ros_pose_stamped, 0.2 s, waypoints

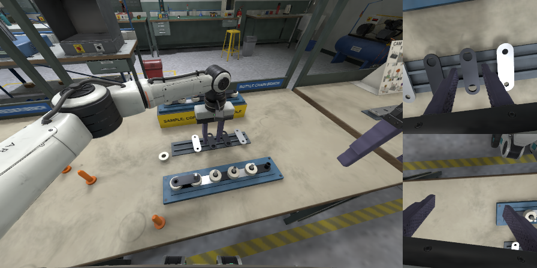R 315 -389 198, 0 0 -100, 0 100 0, 128. L 523 -43 28, 0 0 -100, -21 98 0, 45. Base. Camera 150 0 452, 69 0 -72, 0 -100 0
right_pose: {position: {x: 0.3150, y: -0.3894, z: 0.1983}, orientation: {x: 0.000, y: 1.000, z: 0.000, w: 0.000}}
right_gripper: {position: 0.1280}
left_pose: {position: {x: 0.5227, y: -0.0428, z: 0.0281}, orientation: {x: -0.104, y: 0.995, z: 0.000, w: 0.001}}
left_gripper: {position: 0.0450}
base: {forward: 0.0000, left: 0.0000, turn_left: 0.000}

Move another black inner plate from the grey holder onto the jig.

left_pose: {position: {x: 0.5224, y: -0.0428, z: 0.0274}, orientation: {x: -0.104, y: 0.995, z: 0.000, w: 0.001}}
left_gripper: {position: 0.0170}
base: {forward: 0.0000, left: 0.0001, turn_left: 0.000}
